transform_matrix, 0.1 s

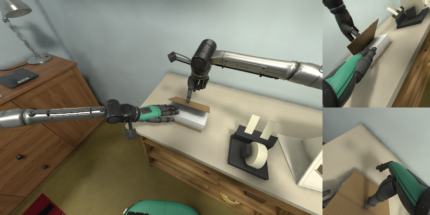R 593 -93 90, -20 6 -98, 93 -29 -21, 96, tips 16 -12 123, 24 105 124, 6 106 125, -10 40 66, -22 40 59. L 464 43 7, 7 -27 -96, -55 79 -26, 30, tips 56 -104 74, 27 -144 97, 4 -154 101, -17 -145 97, -40 -121 88. Base. Camera 173 7 454, 67 6 -74, 8 -100 -1
right matrix: 0.300 0.933 -0.198 0.593 0.954 -0.294 0.062 -0.093 0.000 -0.208 -0.978 0.090; gripper: 0.096; thumb: 0.016 -0.012 0.123; index: 0.024 0.105 0.124; middle: 0.006 0.106 0.125; ring: -0.010 0.040 0.066; little: -0.022 0.040 0.059
left matrix: -0.833 -0.549 0.069 0.464 -0.545 0.793 -0.271 0.043 0.094 -0.263 -0.960 0.007; gripper: 0.030; thumb: 0.056 -0.104 0.074; index: 0.027 -0.144 0.097; middle: 0.004 -0.154 0.101; ring: -0.017 -0.145 0.097; little: -0.040 -0.121 0.088
base: 0.000 0.000 0.000

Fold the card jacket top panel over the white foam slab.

right matrix: 0.315 0.928 -0.197 0.579 0.949 -0.308 0.066 -0.088 0.000 -0.208 -0.978 0.083; thumb: 0.015 -0.011 0.124; index: 0.024 0.106 0.124; middle: 0.006 0.107 0.125; ring: -0.010 0.040 0.065
left matrix: -0.826 -0.562 0.045 0.463 -0.554 0.794 -0.250 0.045 0.105 -0.231 -0.967 0.005; gripper: 0.027; index: 0.027 -0.144 0.096; middle: 0.002 -0.146 0.109; ring: -0.019 -0.139 0.104; little: -0.040 -0.123 0.085
